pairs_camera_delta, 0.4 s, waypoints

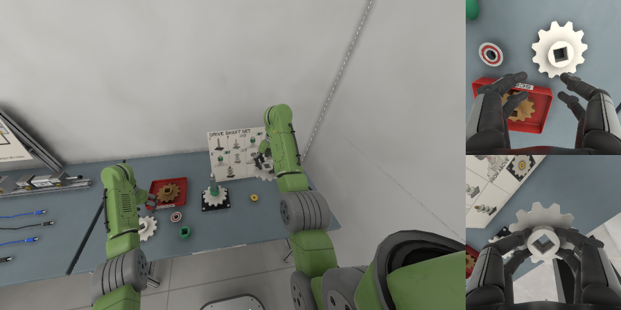R 155 54 703, 0 73 68, 86 34 -37, 33, tips 19 -24 145, 18 25 146, -18 24 146, -18 -24 145. L -404 255 719, 0 72 69, -95 22 -23, 52, tips 18 34 147, 18 -34 146, -18 -34 146, -18 34 146. Base. Camera 762, 0 -73 -68

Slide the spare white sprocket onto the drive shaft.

R: position x=+0 y=+1 z=+0 rotation rx=+0.0 ry=+0.0 rz=+0.1 grip=-15 thumb thumb_x=-1 thumb_y=+28 thumb_z=-13 index index_x=+3 index_y=-40 index_z=-21 middle middle_x=+3 middle_y=-38 middle_z=-18 ring ring_x=+3 ring_y=+37 ring_z=-18 | L: position x=-15 y=+41 z=-33 rotation rx=-1.0 ry=-2.2 rz=-2.1 grip=+1 index index_x=+0 index_y=+0 index_z=+0 middle middle_x=+0 middle_y=-1 middle_z=+1 ring ring_x=+0 ring_y=+1 ring_z=+1 | base forward=+0 left=+0 turn_left=+0.0
